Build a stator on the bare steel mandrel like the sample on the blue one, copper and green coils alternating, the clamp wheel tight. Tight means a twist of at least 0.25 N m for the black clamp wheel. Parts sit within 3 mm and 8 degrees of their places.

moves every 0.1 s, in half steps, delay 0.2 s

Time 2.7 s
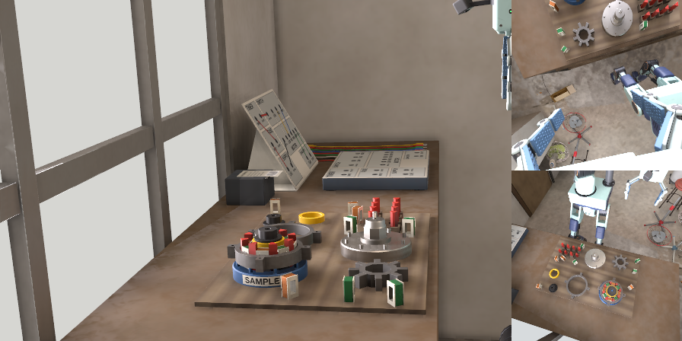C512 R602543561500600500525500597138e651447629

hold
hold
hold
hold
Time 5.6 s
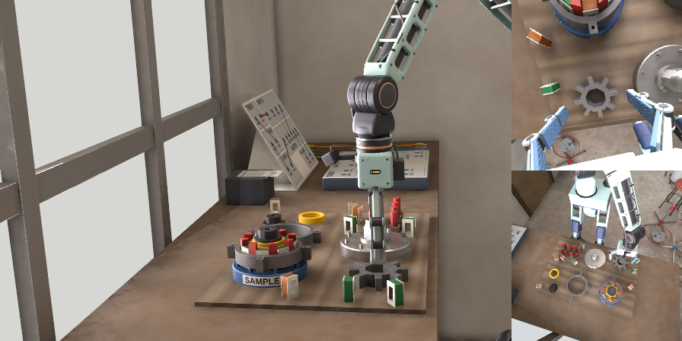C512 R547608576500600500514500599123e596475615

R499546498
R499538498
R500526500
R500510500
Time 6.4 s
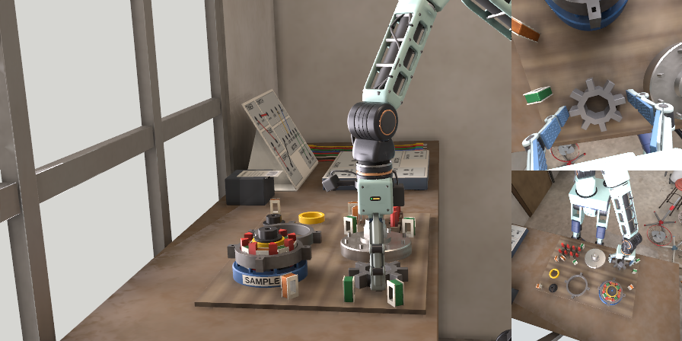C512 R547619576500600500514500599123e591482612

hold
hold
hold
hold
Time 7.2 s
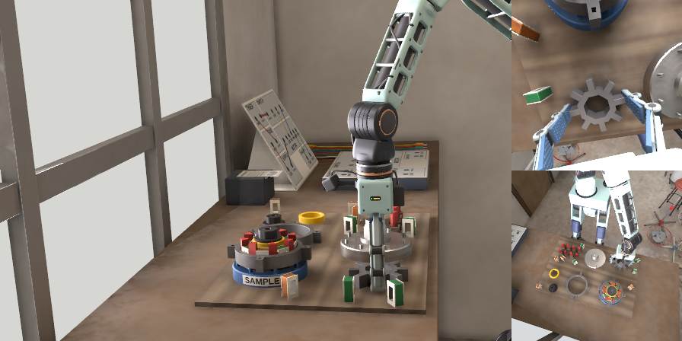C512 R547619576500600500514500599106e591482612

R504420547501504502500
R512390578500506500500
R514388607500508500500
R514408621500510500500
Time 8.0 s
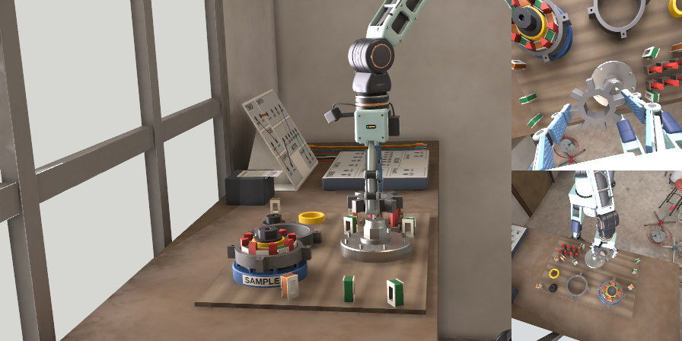C512 R552593611500600499523500597106e610461634

R503516522502502499500
hold
R502494499
hold
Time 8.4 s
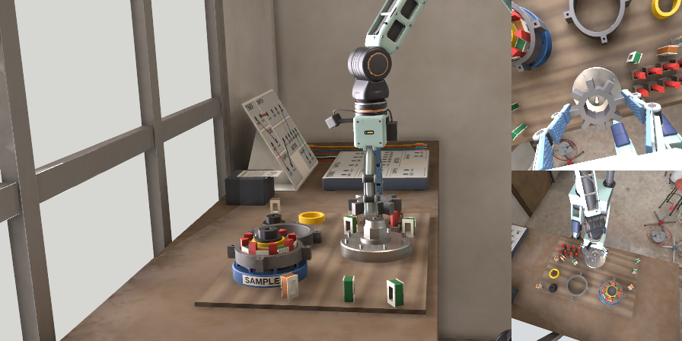C512 R552597618501600500524500597106e608461637

hold
hold
R498502501
R498510501
R499518498
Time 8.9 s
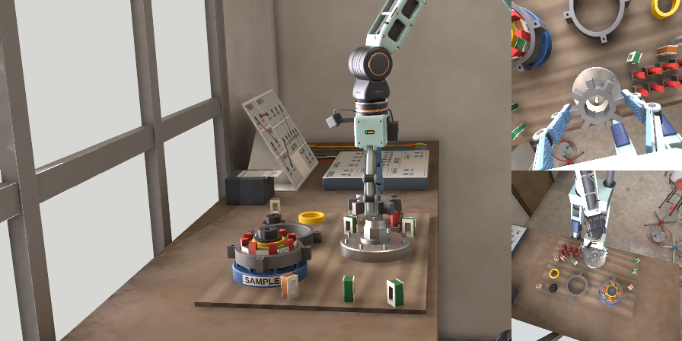C512 R553597618500600500524500597106e608462637

R501526497
R502534499
R501536502
R501532502
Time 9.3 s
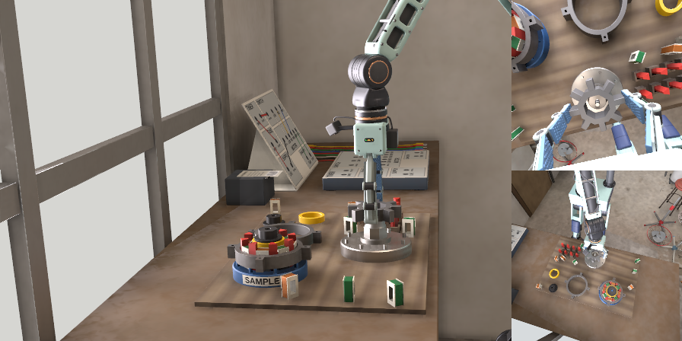C512 R552603618500600500525500597106e604465636

R499526498
R499516498
R499508498
hold
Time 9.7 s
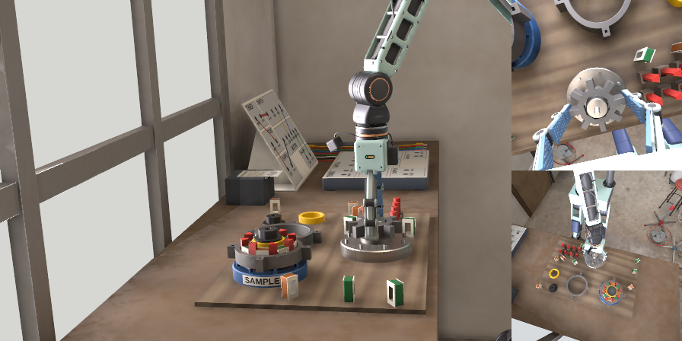C512 R552610618501600500525500597106e600468636

hold
R500496500
hold
hold
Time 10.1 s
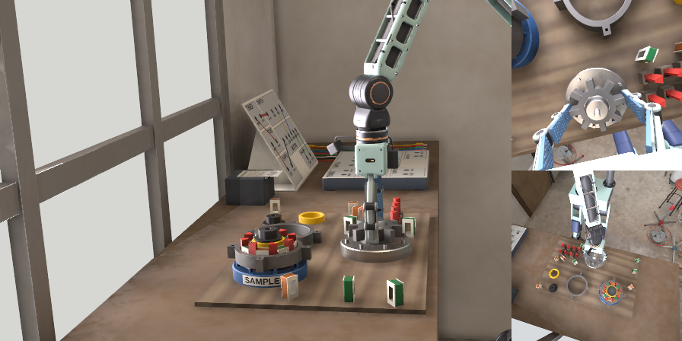C512 R552611618500600500524500597106e599468636

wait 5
R500500500500500500514
hold
hold
hold
R502496499
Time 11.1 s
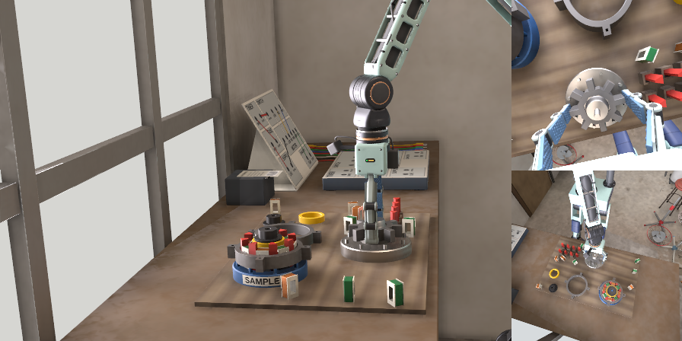C512 R552611618500600500524500597117e599468636

R502480499
R500460500
R499438498
R498424492
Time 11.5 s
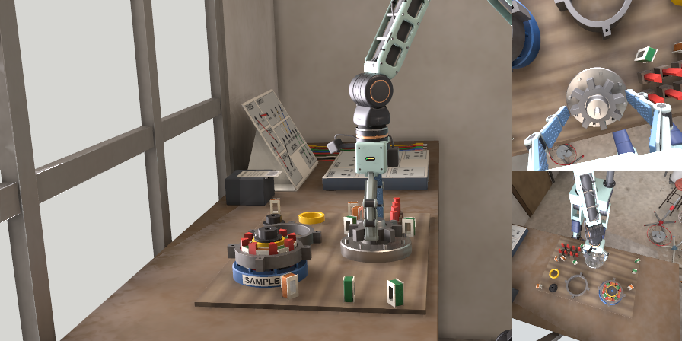C512 R552608618500600500524500597121e602466636

R492438481
R487464464
R477486438499498498500
R466498418500498500460
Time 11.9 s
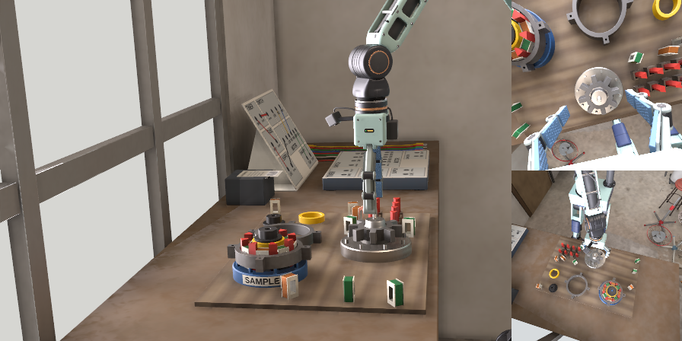C512 R551594615500600500525500597120e609461635

R459502400500498500460
R454502386500498500460
R452500379500498500460
R452500379498498501460
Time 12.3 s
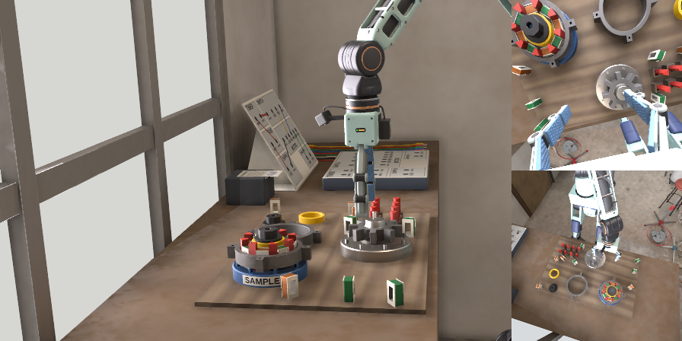C512 R543593596501600500523500597103e601468625

R453502383499498503460
R458508390499500503466
R465530406
R471548427498498501500
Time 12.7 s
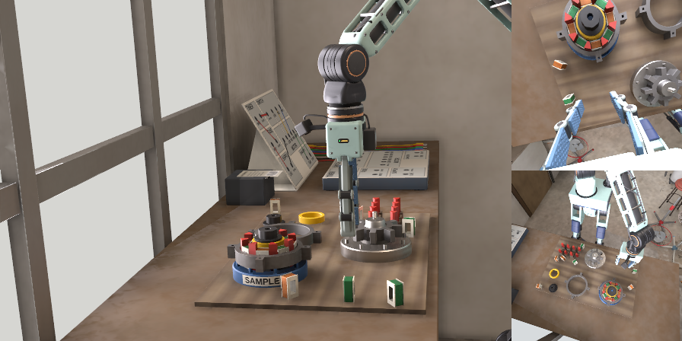C512 R533593570501600501522499598047e593480611

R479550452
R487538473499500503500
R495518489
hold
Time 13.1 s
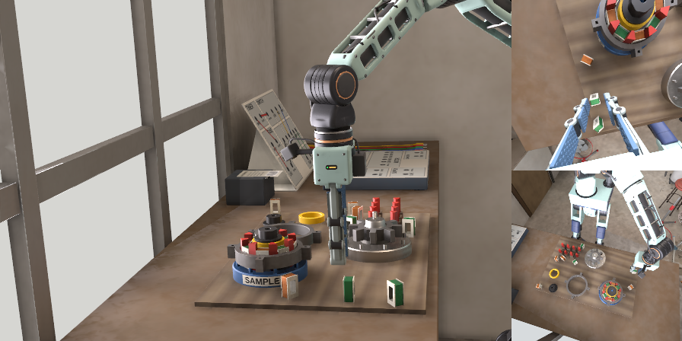C512 R528603555501600501521499598034e588492603

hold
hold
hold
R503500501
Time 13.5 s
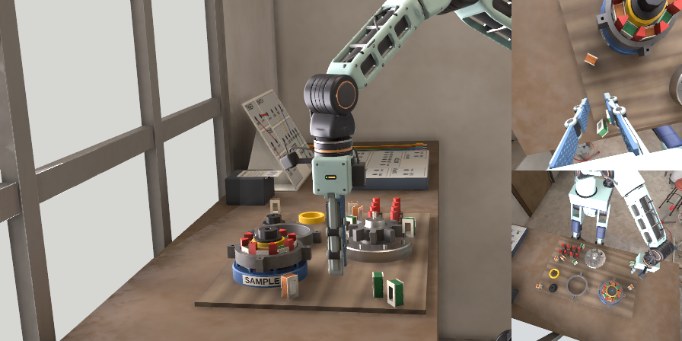C512 R527604555500600500522500598034e588492603

R514500504500498500500
R530500508500494500500
R552500511500490500500
R563498514500490500500e522456518
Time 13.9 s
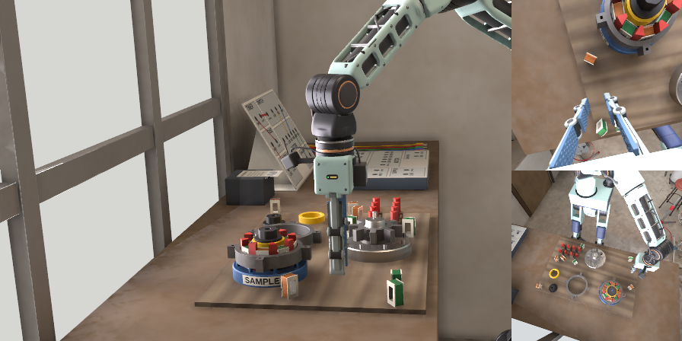C512 R529604555500600500520500598034e589490603

R556498512500492500500
R538500509500494500500
R520500504
R506500500501498497500
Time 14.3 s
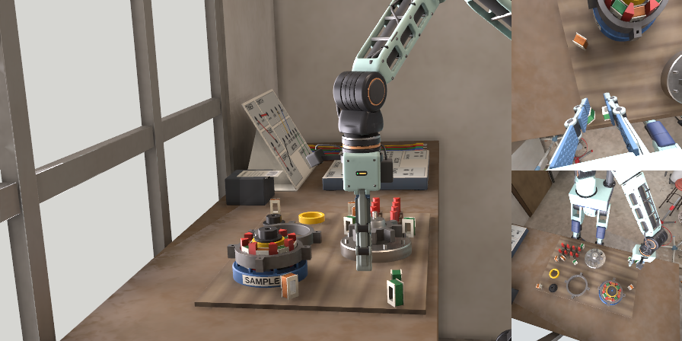C512 R541604558499600500514500599034e594481607

hold
hold
R514498504500502500500
R525496507
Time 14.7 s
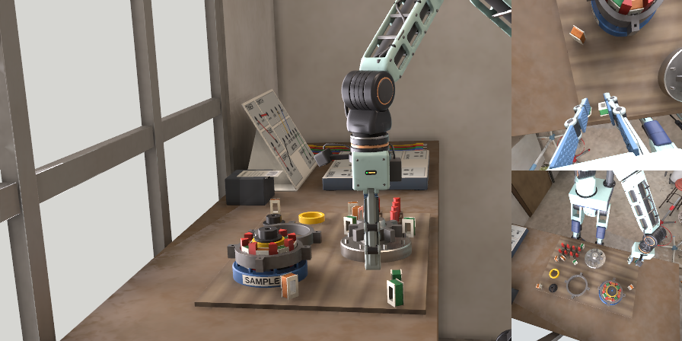C512 R542604558500600500512500599034e594481606

R527494506500502500500
R525494505
R516496504
hold
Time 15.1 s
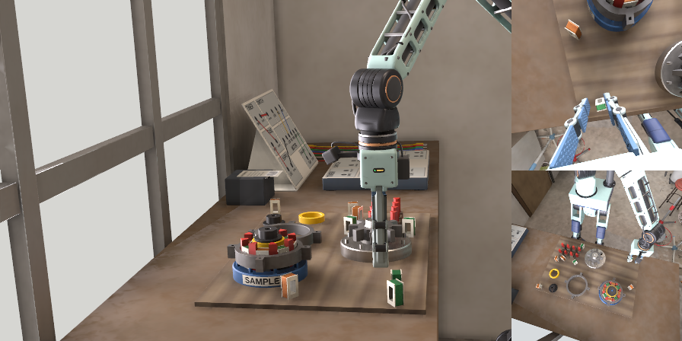C512 R547603559500600500514500599034e597478607

hold
hold
R500514500
R500526500
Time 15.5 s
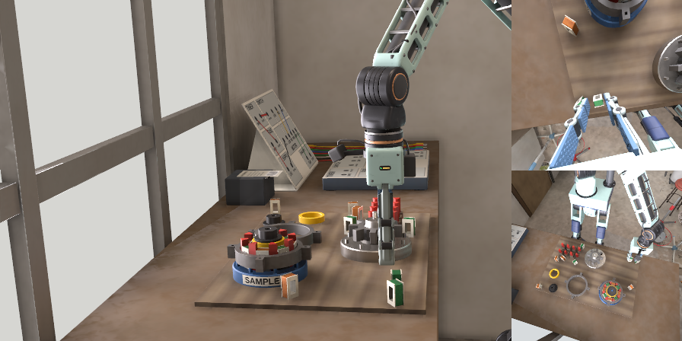C512 R549602560500600500514500599034e597477607

R500536500
R500538500
R502532499
R500518500
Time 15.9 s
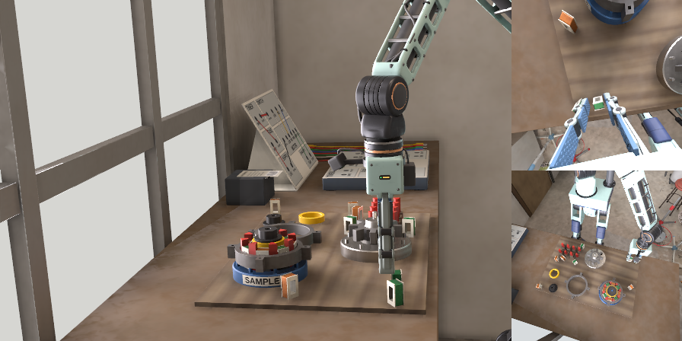C512 R549608560500600500514500599034e595481605

hold
hold
R500500500500500500478
hold
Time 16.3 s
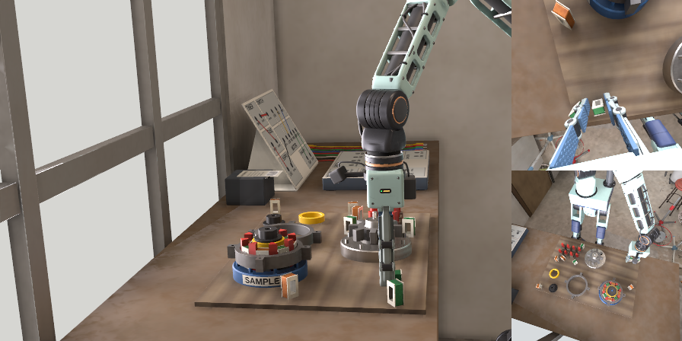C512 R549612560500600500514500599034e594482605

hold
hold
hold
hold
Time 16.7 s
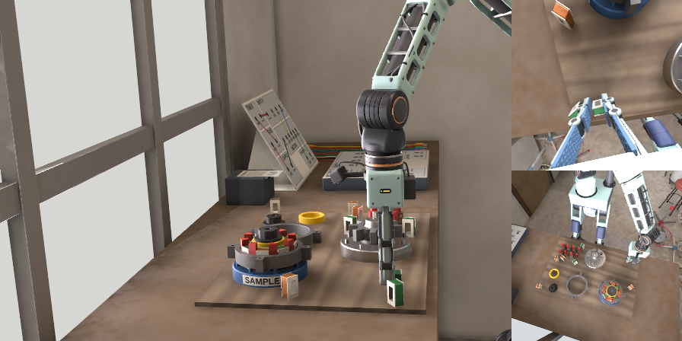C512 R549612560500600500514500599023e594482605

hold
hold
R502480506500506500500
R505458515500514500500
